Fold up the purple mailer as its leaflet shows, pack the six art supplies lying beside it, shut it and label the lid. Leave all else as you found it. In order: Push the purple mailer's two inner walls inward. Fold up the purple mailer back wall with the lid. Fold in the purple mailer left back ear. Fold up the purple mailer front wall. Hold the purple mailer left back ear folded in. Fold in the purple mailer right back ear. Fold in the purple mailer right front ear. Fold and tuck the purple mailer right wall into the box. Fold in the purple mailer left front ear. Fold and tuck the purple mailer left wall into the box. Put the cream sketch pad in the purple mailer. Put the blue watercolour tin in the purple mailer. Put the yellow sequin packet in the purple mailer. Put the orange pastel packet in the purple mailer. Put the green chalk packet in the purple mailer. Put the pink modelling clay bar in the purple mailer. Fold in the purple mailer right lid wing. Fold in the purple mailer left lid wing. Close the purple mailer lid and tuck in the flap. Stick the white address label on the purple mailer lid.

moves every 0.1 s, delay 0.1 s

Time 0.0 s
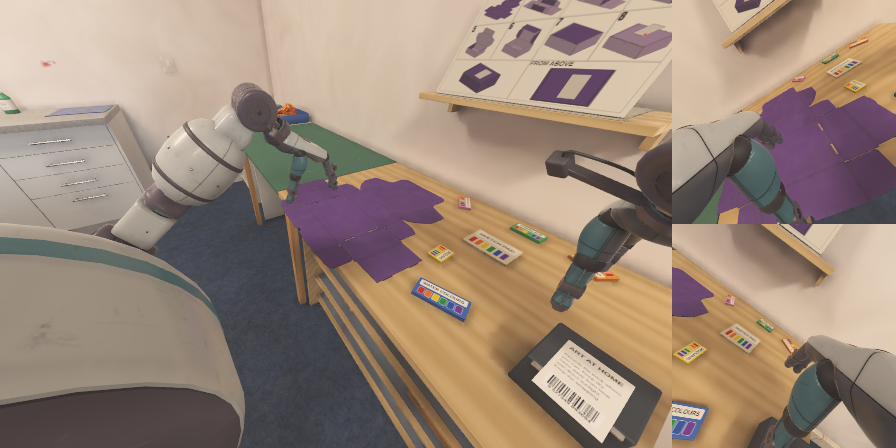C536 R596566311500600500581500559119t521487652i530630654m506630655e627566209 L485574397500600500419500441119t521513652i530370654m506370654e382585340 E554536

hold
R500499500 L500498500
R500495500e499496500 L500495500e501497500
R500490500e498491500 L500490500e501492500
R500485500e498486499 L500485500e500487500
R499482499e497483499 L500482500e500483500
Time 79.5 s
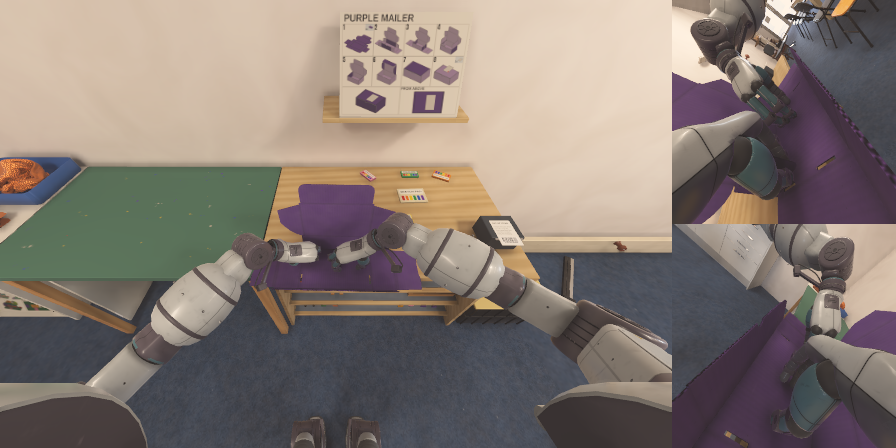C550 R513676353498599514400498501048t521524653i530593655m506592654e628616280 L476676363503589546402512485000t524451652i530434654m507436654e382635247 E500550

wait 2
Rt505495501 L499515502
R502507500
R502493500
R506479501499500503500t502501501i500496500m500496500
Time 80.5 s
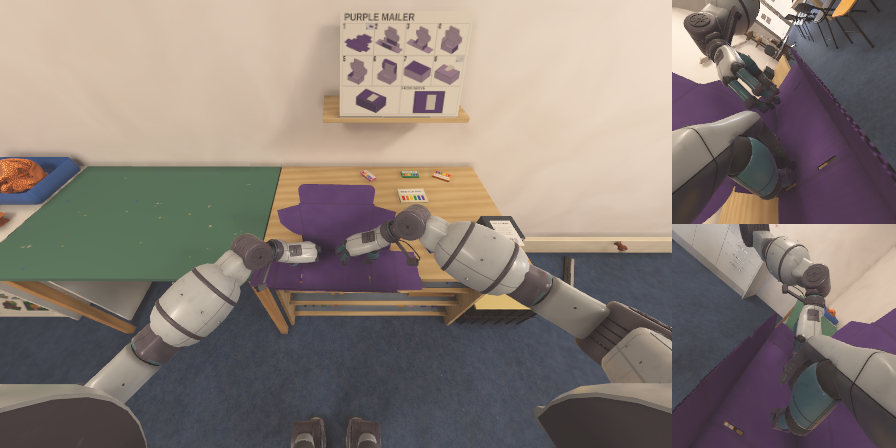C550 R520665352488598513401488501040t522527653i529588655m506587654e635611277 L476676362504589546402512485000t525452652i531434654m507436654e382635246 E500550

R557507502496500521500i500494500m500495500
R557507502496500522500t500504500i500494500m500495500
R555507502497500521500t500505500i500494500m500495500
R555507501497500521500t500505500i500494500m500495500
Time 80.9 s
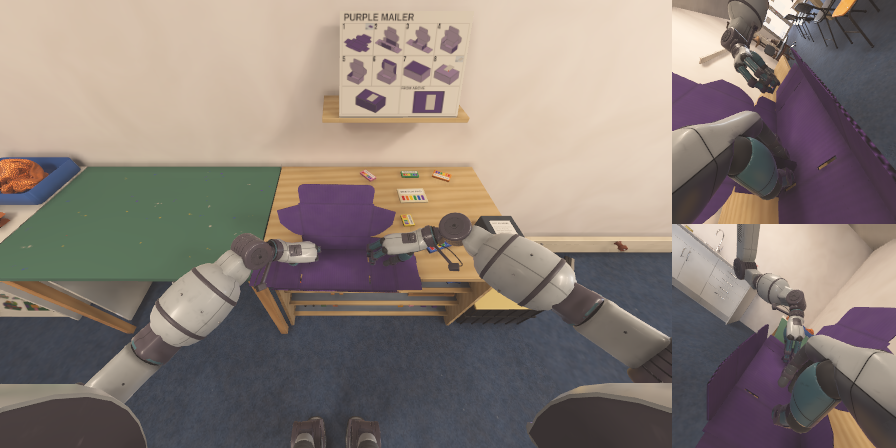C550 R541665352460591508408460502028t521532653i530580655m506581655e645608261 L476676362504589546402512485000t525452652i531434654m507436654e382635246 E500550

R555508501496499521500t500505500i500494500m500495500
R553509505496499520500t500505500i500494500m500495500
R548510512497500519500t500505500i500494500m500495500e487515502
R537511526497500514500t500505500i500494500m500495500
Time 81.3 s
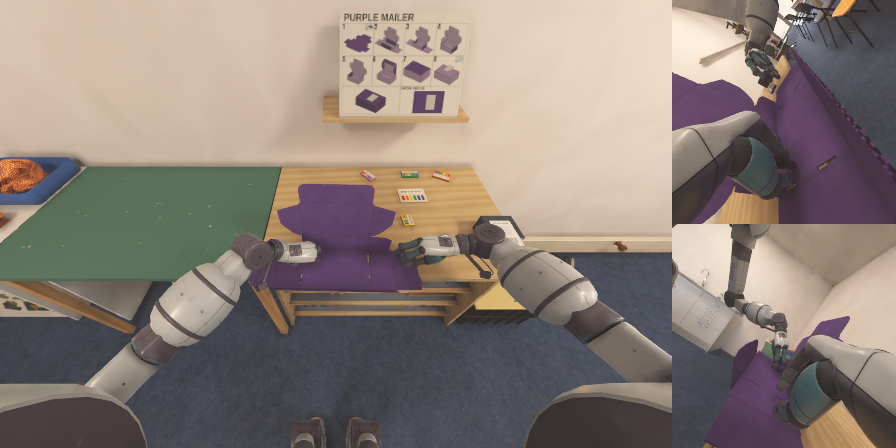C550 R561666353436577505423436503016t522538654i530573655m506575655e645612251 L476676362504589546402512485000t525452652i531434654m507436654e382635247 E500550

R522513542t500505500i500493500m500495500
R508513555t500506500i500494500m500495500
R500514560t500506500m500495500e466506558
R492515557499500499500t500506500i500498499m500495500e464502558
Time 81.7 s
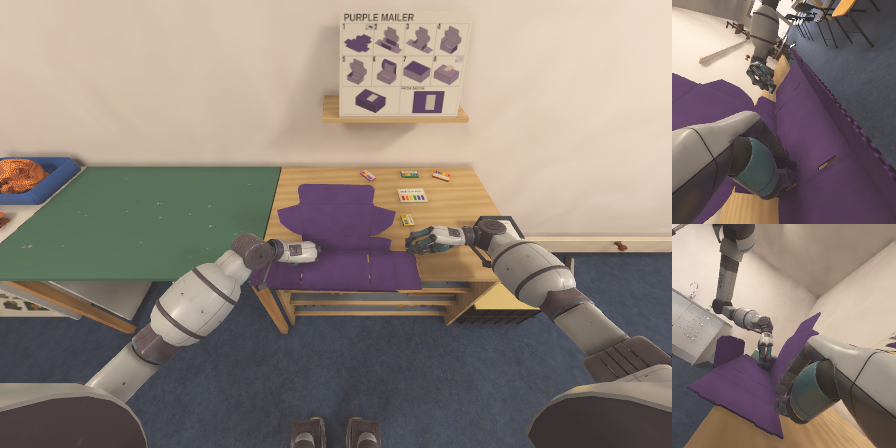C550 R570670369429570504430429504003t522544654i530566655m506569655e635618263 L476676362503589546402512485000t525452652i531434654m507436654e382635247 E500550

R480516550498500499500t499506500
R469513535493499499500t500506498i500496498m500498499
R461509516486499499500t502518493i499488495m501494497
R458505500481498499500t503525490i499483493m501492496
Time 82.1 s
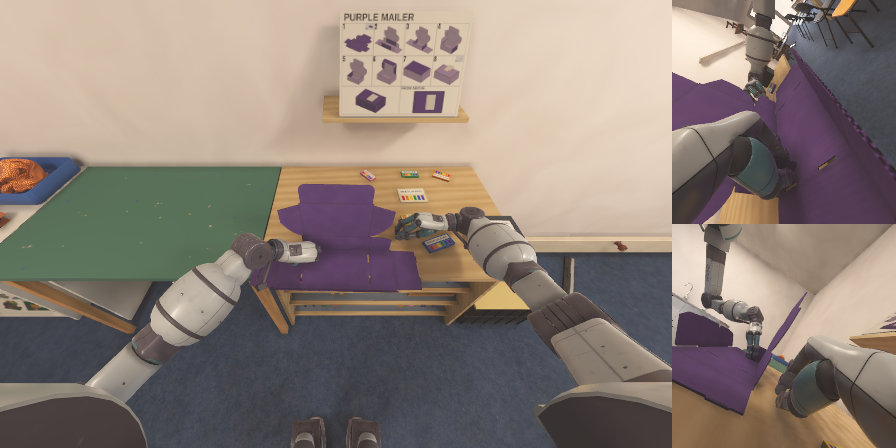C550 R562674386428570498430429508000t521550653i530565655m506564654e620619285 L476676362504589546402512485000t525452652i531434654m507436654e382635246 E500550

R457503492479498500500t504532485i499478490m501490495e489504507
R469502486484498500500t505530486
R491502476491499500500
R506502467499500500500t505529486
